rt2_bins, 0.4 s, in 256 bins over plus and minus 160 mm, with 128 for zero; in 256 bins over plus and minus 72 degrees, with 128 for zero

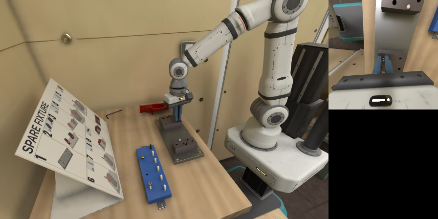R 409 -186 62, 0 0 -100, 100 3 0, 9. Camera 722 318 473, -38 -76 -53, -89 46 -2

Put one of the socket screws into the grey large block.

0 128 127 128 128 129 40 255
